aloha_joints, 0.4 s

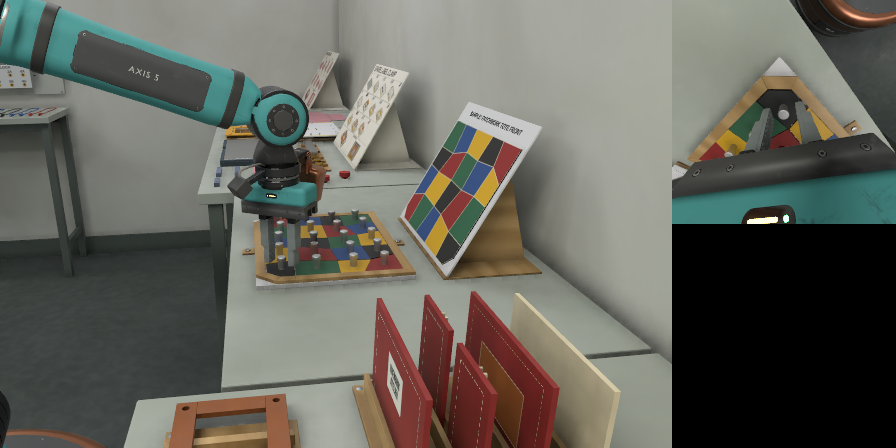R joints -29 -7 118 0 69 -48, 505 243 35, 0 0 -100, -97 23 0, 32. Camera 744 -624 383, -16 94 -31, 99 17 -1
[-0.500, -0.114, 2.054, 0.002, 1.201, -0.839, 0.29]

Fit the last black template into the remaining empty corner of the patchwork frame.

[-0.515, -0.161, 1.961, 0.002, 1.341, -0.823, 0.29]
